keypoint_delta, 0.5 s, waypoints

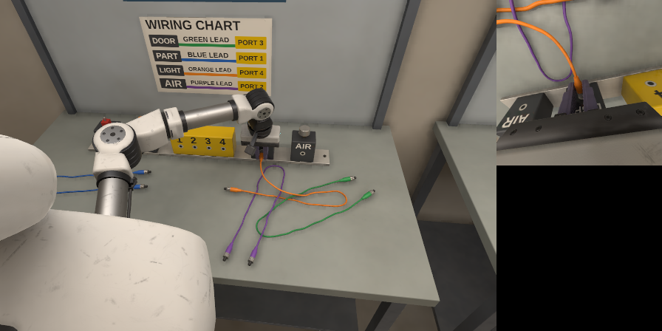R 17 704 771, 3 98 20, -99 0 12, 13. Base. Camera 762, -2 70 72, 100 3 0

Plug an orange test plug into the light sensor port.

R502500511488500504514500501 B500500500
